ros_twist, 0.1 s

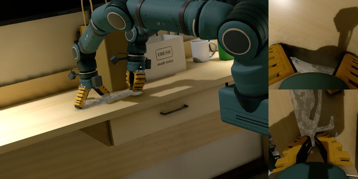R 652 184 28, 1 20 -98, 100 -4 0, 8. L 697 340 1, 0 0 -100, 23 -97 0, 87. Camera -754 952 444, 85 -46 -26, -50 -85 -14

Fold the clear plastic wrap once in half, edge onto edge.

right_twist: {linear: {x: 0.000, y: 0.000, z: 0.000}, angular: {x: 0.00, y: 0.00, z: 0.00}}
right_gripper: {position: 0.000}
left_twist: {linear: {x: 0.000, y: 0.000, z: 0.000}, angular: {x: 0.00, y: 0.00, z: 0.00}}
left_gripper: {position: 0.087}
